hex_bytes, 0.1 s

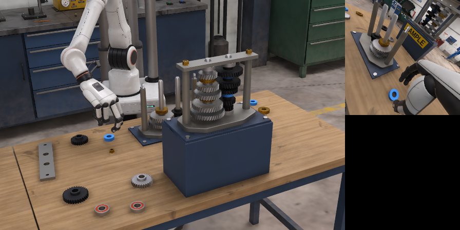R -278 805 1641, 1 100 1, 81 0 -59, 61, tips 21 25 177, 34 107 178, 9 108 178, -14 57 94, -30 56 84. Base. Camera 1676, -1 43 91, 100 2 0

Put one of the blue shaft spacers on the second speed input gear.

80480386A8008008008DD800800800800800800800800800800800800800800800800800800
